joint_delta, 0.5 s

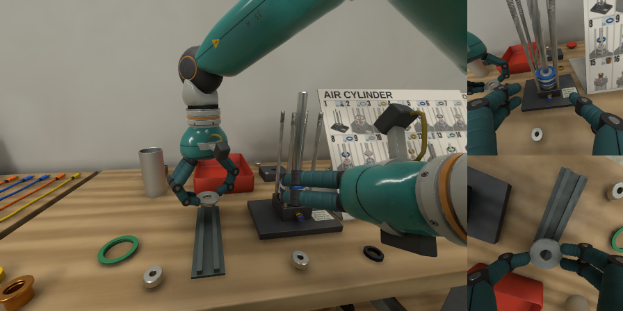R joints 108 23 -111 66 -61 63 121, 523 -11 50, 0 0 -100, -40 92 0, 40, tips 0 -29 130, 12 28 131, -12 28 131. L joints 120 -8 -107 92 -128 89 35, 415 -175 106, 88 2 -47, -9 -98 -20, 74, tips 0 46 145, 12 -45 147, -12 -45 147. Torso joints 486. Base. Head -9 17. Camera 201 -14 239, 94 -14 -30, -15 -99 0

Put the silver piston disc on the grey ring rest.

R471479491478487478498485t500504498i500498499m500497499 L500500500500500500500501t500500500i500500500m500500500 B500500500 E500500
